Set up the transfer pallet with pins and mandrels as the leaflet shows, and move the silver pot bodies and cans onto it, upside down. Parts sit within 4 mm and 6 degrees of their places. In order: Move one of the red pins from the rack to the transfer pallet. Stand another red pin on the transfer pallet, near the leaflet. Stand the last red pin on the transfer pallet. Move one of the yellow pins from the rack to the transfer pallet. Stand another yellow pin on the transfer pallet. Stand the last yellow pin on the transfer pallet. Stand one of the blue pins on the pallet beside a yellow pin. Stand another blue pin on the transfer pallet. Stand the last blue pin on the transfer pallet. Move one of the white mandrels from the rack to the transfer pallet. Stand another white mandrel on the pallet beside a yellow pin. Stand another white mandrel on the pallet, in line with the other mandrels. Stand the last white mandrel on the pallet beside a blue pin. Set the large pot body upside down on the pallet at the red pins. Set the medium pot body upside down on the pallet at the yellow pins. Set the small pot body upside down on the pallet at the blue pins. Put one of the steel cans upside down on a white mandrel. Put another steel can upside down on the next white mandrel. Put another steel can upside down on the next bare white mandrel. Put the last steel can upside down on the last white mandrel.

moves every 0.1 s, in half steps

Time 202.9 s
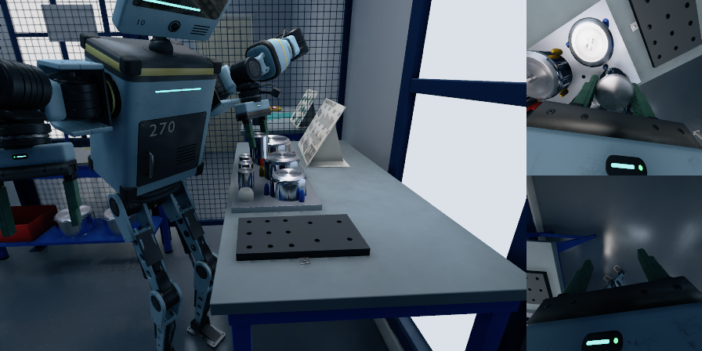C520 R413555349506598484405500467079e334510371 L495551463517598487438500422055e528475534

L431550465500514500500
L456580478500508503500
L480590490500504503500
L494580499
L500554500
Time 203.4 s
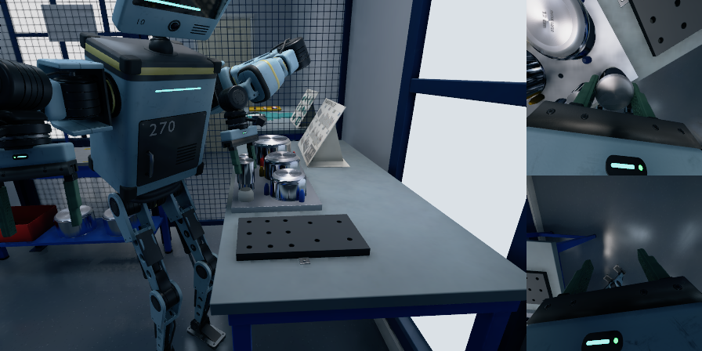C520 R413555349506598484405500467079e334510371 L487571459515598486433500426055e527484516

L500526500e501510492
hold
L501500502
L501500502
hold
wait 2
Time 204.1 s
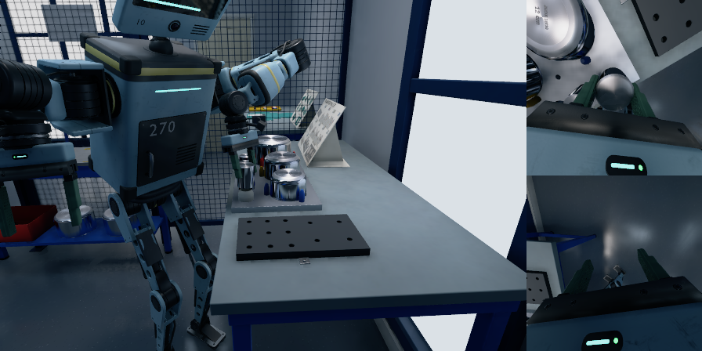C520 R413555349506598484405500467079e334510371 L487573459515598486433500426055e527486515

L500516500
L500532500
L500544500
L500544500
L497538500
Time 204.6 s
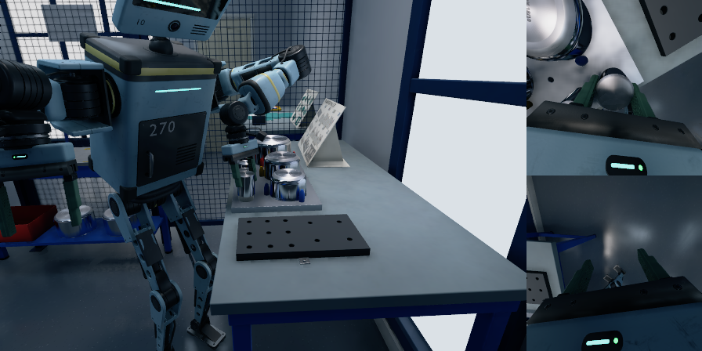C520 R413555349506598484405500467079e334510371 L487581459515598486433500425055e528491513

L500528500
L500516500
L500506500
hold
hold
L500504500
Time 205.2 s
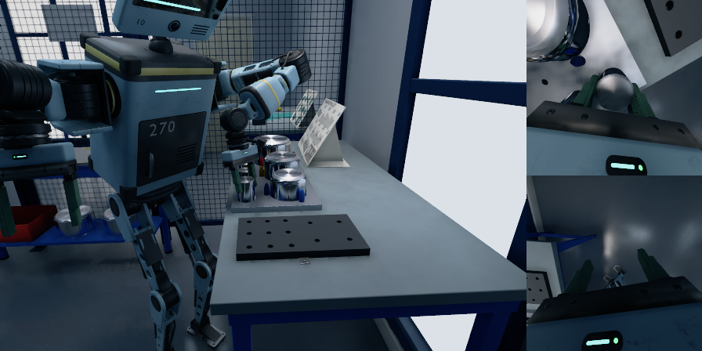C520 R413555349506598484405500467079e334510371 L487585459515598486433500425055e528494512

hold
hold
L500504500500502500530
hold
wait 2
L500500500
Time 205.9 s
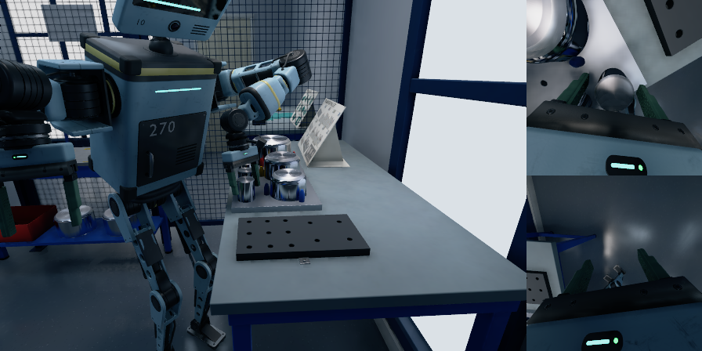C520 R413555349506598484405500467079e334510371 L487585459515598486433500426085e528495512

hold
L500484500
L500454500e497464512
L504426499e492442523
L513412500
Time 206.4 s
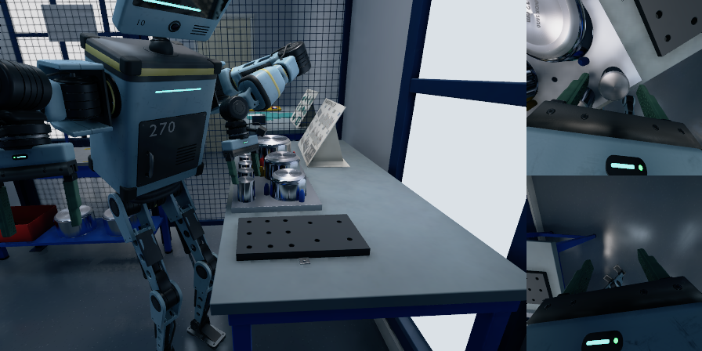C520 R413555349506598484405500467079e334510371 L488574459515598485433500426085e528488514

L526408498
L542416499
L549424498
L544438499
L532460499502498499500
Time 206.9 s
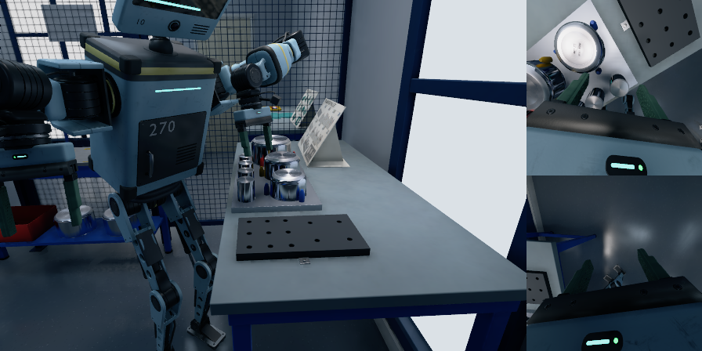C520 R413555349506598484405500467079e334510371 L498554459515598485433499426085e528478528

L516482498
L504496499
hold
hold
L500500500
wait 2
L516504525501496502500
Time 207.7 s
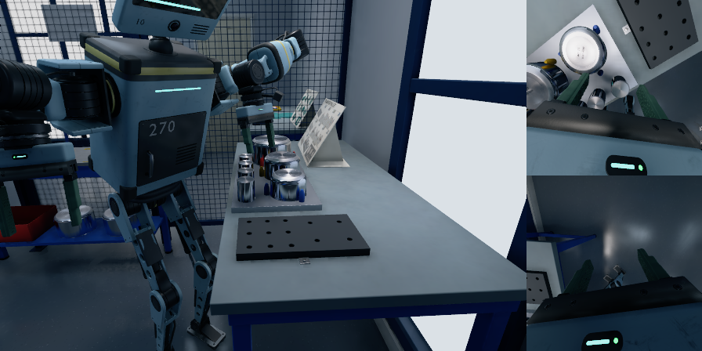C520 R413555349506598484405500467079e334510371 L499552458516598486433500426085e528477529

L534508555504492505500e511508562
L545512576503488508500e513516588
L550512583503486508500e512524599
L551512584505486506500e506526601
L551512584508488507500e499526598
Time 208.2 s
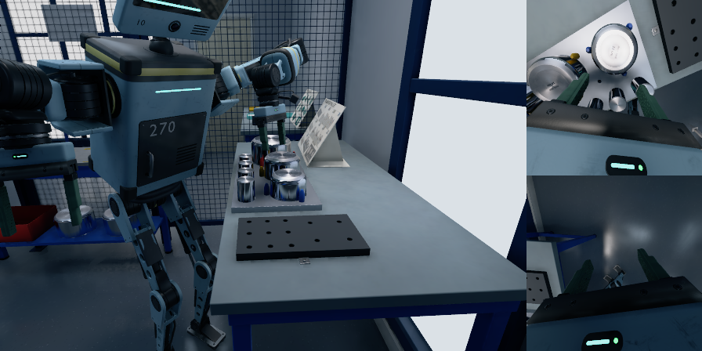C520 R413555349506598484405500467079e334510371 L511555478511599491442499419085e531482552

L551512584506486508500e492530599
L551514584505486506500
L551514584505486506500
L549512581508488507500
L541510567506488505500
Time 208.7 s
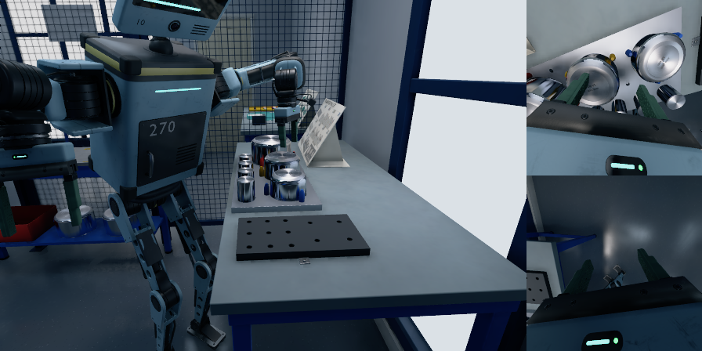C520 R413555349506598484405500467079e334510371 L524559500505600496452499412085e527492578

L530508550504490505500
L516504528
L506502511
hold
hold
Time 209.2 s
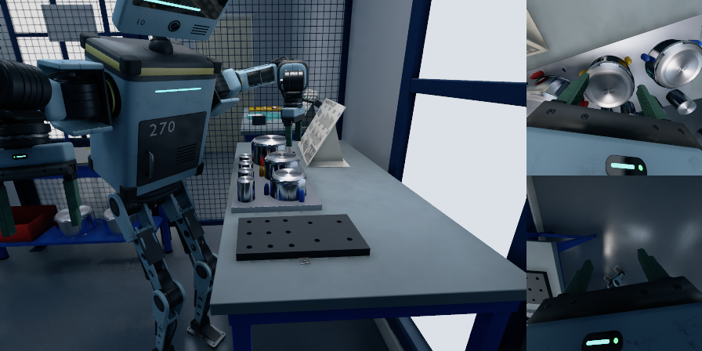C520 R413555349506598484405500467079e334510371 L529560508503600498456500410085e524496585

B500500501
B498499508
B494497521
B489495535
B485492548
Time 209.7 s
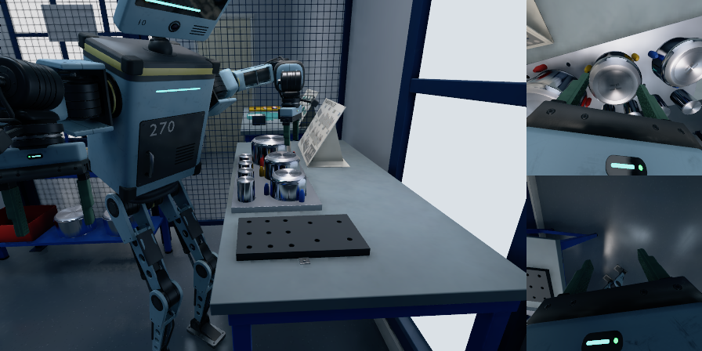C520 R420556350507599484407500462079e339510367 L526560515503600499461500408085e516496592

B482490559
B479489568
B478489572
B478489573
B479489571
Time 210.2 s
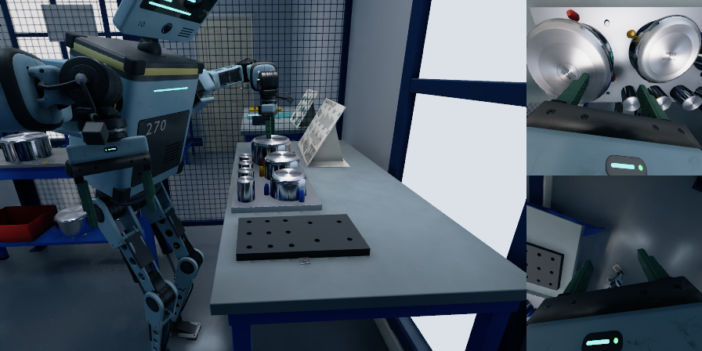C520 R443555359511598486420500440079e362510356 L505560545503600499485500401085e477496617

B481489566
B483491557
B486493546
B490495533
B495497519
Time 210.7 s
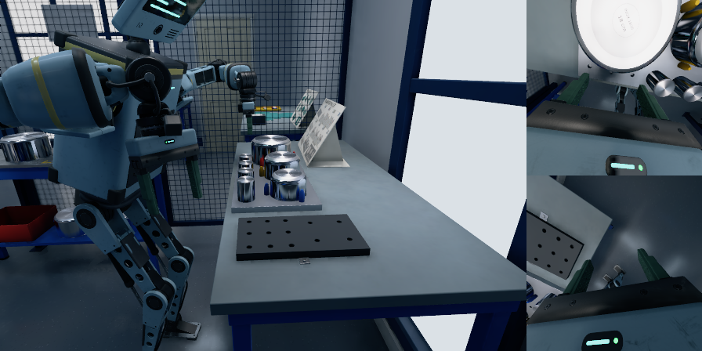C520 R461555370513598489433500426079e381510351 L484560564504600500505499400085e443496630

hold
hold
hold
hold
hold
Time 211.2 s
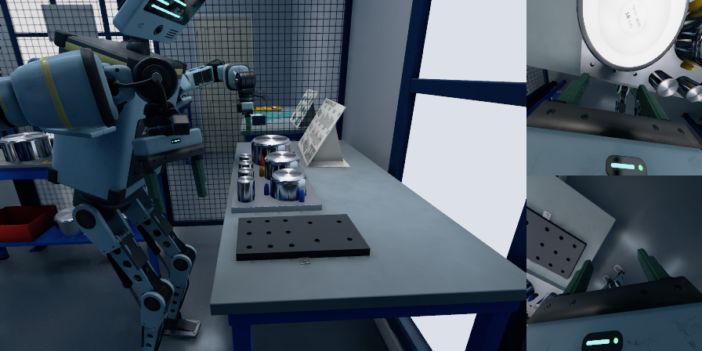C520 R462555371513598489434500425079e383510350 L484560565503600500506500400085e442496630

hold
hold
L502516500
L502534498
L501550496
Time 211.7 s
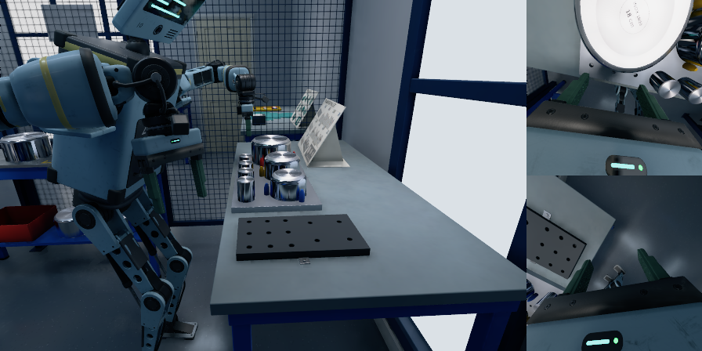C520 R462555370513598489434500425079e383510350 L484563565503600500506500400085e442497630

L503554496500502500500
L503552496
L504544498
L510528499
L516512500
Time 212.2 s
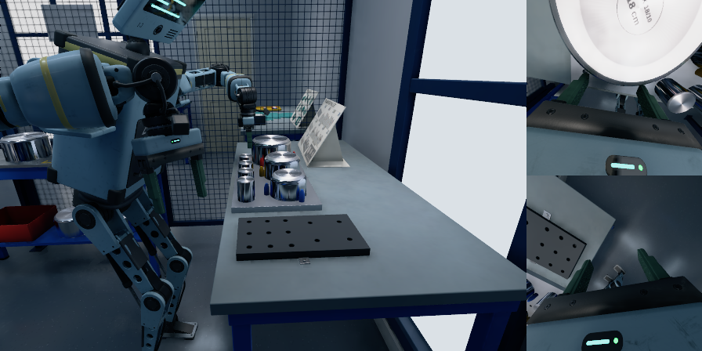C520 R462555371513598489434500425079e383510350 L485576564503600500505500400085e446500628

L512504500
L506502499
L502500500e502492498
hold
hold
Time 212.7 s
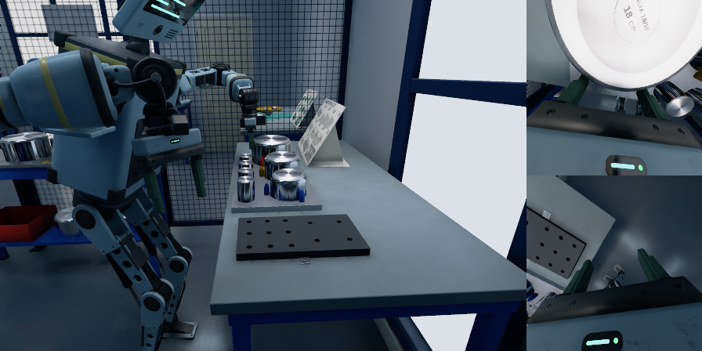C520 R462556370513598489434500425079e383510350 L487576564503600500505500400085e447499627

hold
L504500499
L506500499
L506500501
hold
L504500499
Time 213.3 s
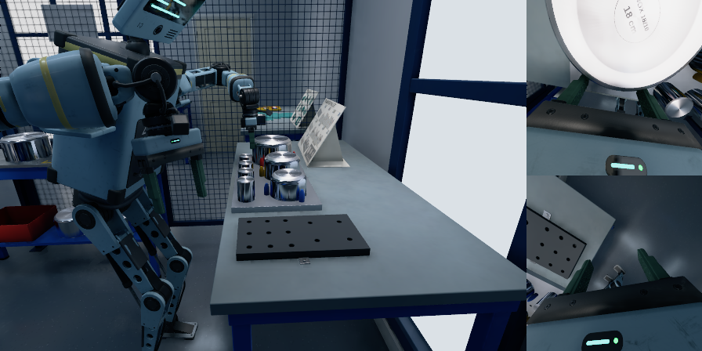C520 R462555370513598489434500425079e383510350 L488576564503600500505500400085e447499627

L502500500
hold
hold
L486484504500500500525
L475464509
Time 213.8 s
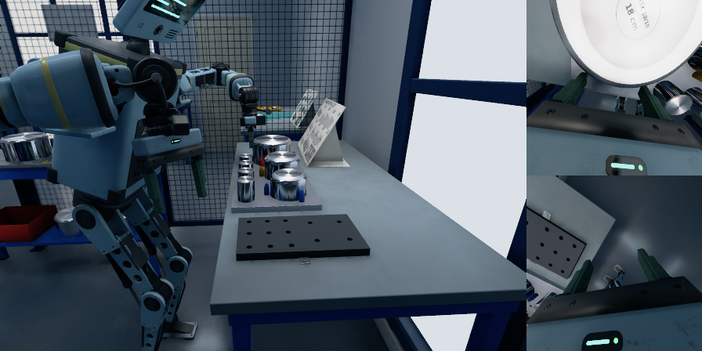C520 R462556370513598489434500425079e383510350 L486574565503600500505500400099e447499628

L478440521
L490426535
L497428555
L499440569
L497452569
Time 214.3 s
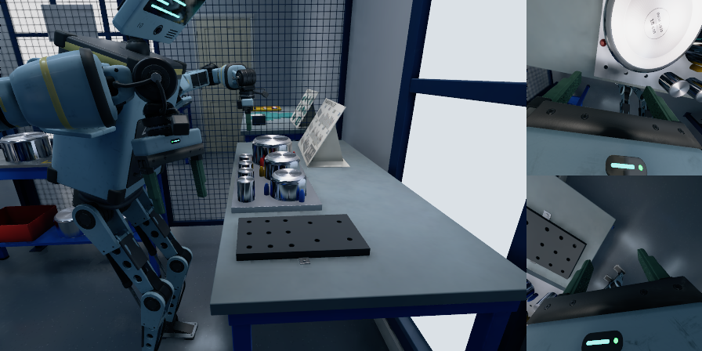C520 R462555370513598489434500425079e383510350 L484556578503600500505499400110e433501635

L497464557
L498480534
hold
L500500502
hold
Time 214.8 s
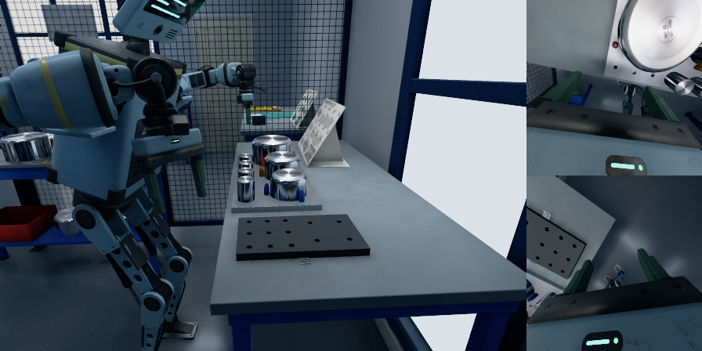C520 R462556370513598489434500425079e383510350 L483552584503600500505500400110e427503638

L500500500
hold
hold
hold
hold
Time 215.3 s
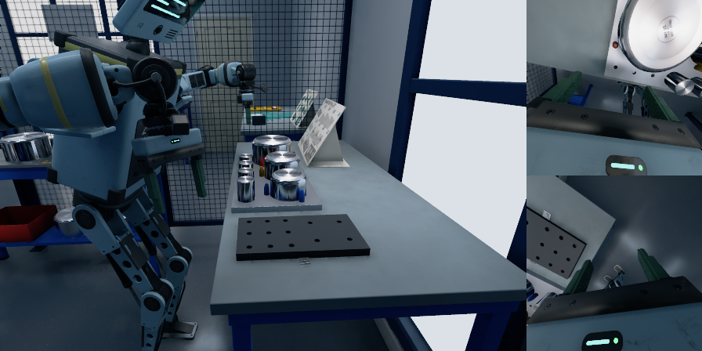C520 R462555370513598489434500425079e383510350 L483552584503600500505500400110e427503638

done
